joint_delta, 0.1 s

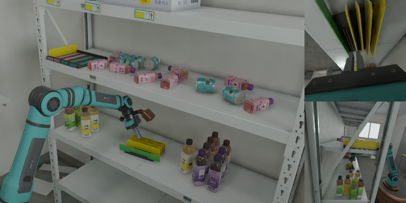R joints 16 20 94 -33 63 92, 796 -318 113, -3 -50 -87, 100 -6 0, 8. Base. Camera -661 -961 1043, 85 33 -40, 38 -92 5

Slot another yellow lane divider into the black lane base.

R505507511490480509501 B500500500
